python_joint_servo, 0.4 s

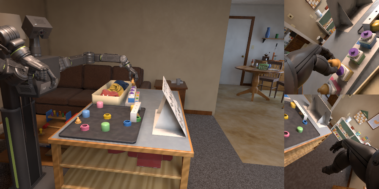R joints 30 127 -24 101 138 -59 -26, 384 -472 333, 0 0 -100, 96 29 0, 56, tips 13 5 105, 20 74 105, 5 74 105, -9 34 55, -18 33 50. L joints 110 69 -113 68 109 -53 -18, 586 491 167, 0 -1 -100, -98 21 0, 20, tips 12 -23 104, 20 -56 105, 5 -55 104, -9 -35 47, -18 -35 43. Torso joints 668. Base. Camera 839 -1154 521, -10 96 -27, 99 11 4
right.servo_j([0.520, 2.214, -0.425, 1.768, 2.409, -1.038, -0.450])
right.gripper.move(0.056)
right.move_thumb(0.013, 0.005, 0.105)
right.move_index(0.020, 0.074, 0.105)
right.move_middle(0.005, 0.074, 0.105)
right.move_ring(-0.009, 0.034, 0.055)
right.move_little(-0.018, 0.033, 0.050)
left.servo_j([1.913, 1.198, -1.966, 1.189, 1.910, -0.926, -0.310])
left.gripper.move(0.020)
left.move_thumb(0.012, -0.023, 0.104)
left.move_index(0.020, -0.056, 0.105)
left.move_middle(0.005, -0.055, 0.104)
left.move_ring(-0.009, -0.035, 0.047)
left.move_little(-0.018, -0.035, 0.043)
torso.move(0.668)
base.move(0.000, 0.000, 0.000)

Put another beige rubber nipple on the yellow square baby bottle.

right.move_index(0.020, 0.073, 0.105)
right.move_little(-0.017, 0.033, 0.050)
left.servo_j([1.833, 1.186, -1.948, 1.120, 1.953, -0.882, -0.391])
left.gripper.move(0.005)
left.move_thumb(0.013, -0.034, 0.101)
left.move_index(0.020, -0.050, 0.104)
left.move_middle(0.005, -0.052, 0.103)
